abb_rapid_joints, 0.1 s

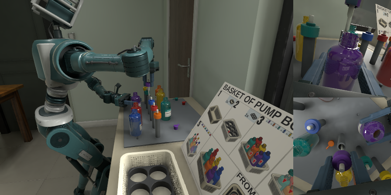R joints 90 69 -79 120 -85 100 -151, 380 -292 1005, 0 0 -100, -39 92 0, 31. L joints 40 8 -95 100 -53 -36 -88, 339 -227 895, 51 -86 0, -86 -51 0, 53. Torso joints 381. Base. Camera -114 -1010 1241, 52 78 -34, 82 -57 -4
T_ROB_R: MoveAbsJ [90.1,68.5,-78.9,119.7,-84.5,99.8,-151.2], vmax, fine, tool0;
T_ROB_R: g_MoveTo 31.1;
T_ROB_L: MoveAbsJ [39.7,7.7,-94.7,100.0,-52.8,-35.9,-88.0], vmax, fine, tool0;
T_ROB_L: g_MoveTo 52.9;
Set_torso [381.4];
Set_base [0.0,0.0,0.0];

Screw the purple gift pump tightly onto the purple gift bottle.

T_ROB_R: MoveAbsJ [93.9,67.2,-75.7,117.9,-80.1,105.2,-150.8], vmax, fine, tool0;
T_ROB_R: g_MoveTo 25.5;
T_ROB_L: MoveAbsJ [39.7,7.7,-94.8,100.1,-52.8,-36.0,-88.0], vmax, fine, tool0;
T_ROB_L: g_MoveTo 43.1;
